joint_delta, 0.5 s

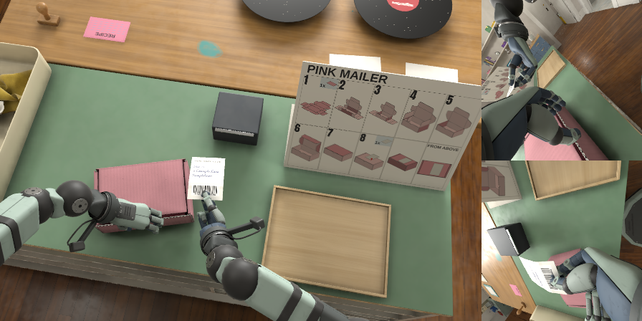R joints 107 63 93 131 65 18 136, 523 -191 173, 93 36 -7, -7 -2 -100, 0, tips 12 32 105, 20 41 105, 6 41 105, -8 36 48. L joints 138 -6 15 93 -36 -30 -54, 471 -41 100, 1 0 -100, 3 100 0, 46, tips 13 -10 104, 17 -69 105, 3 -69 105, -11 -69 102. Torso joints 616. Base. Camera 224 -263 1100, 38 0 -92, 1 -100 1

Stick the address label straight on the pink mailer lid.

R506447493481509483522500t502508497i499497499m499496498r500500500 L481556469415530459568493t500497500i500504500m500504501r500504500 B500500500
